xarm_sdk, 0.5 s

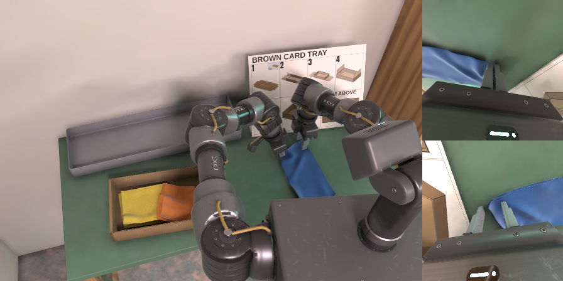R 638 -57 24, -4 -1 -100, -98 -20 4, 38. L 600 23 17, 6 -33 -94, 98 21 -1, 3. Base. Camera -242 295 1203, 61 -2 -79, -6 -100 -2
right.set_servo_cartesian([637.8, -56.6, 24.1, 177.6, -0.1, -78.3])
right.set_gripper_position(292)
left.set_servo_cartesian([599.7, 22.9, 17.0, -179.6, 19.8, 102.1])
left.set_gripper_position(19)
base.move(0.0, 0.0, 0.0)

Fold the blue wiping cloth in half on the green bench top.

right.set_servo_cartesian([636.6, -54.9, 9.3, 177.6, 0.0, -78.4])
right.set_gripper_position(240)
left.set_servo_cartesian([599.9, 23.4, 15.2, -179.6, 19.8, 102.1])
left.set_gripper_position(0)
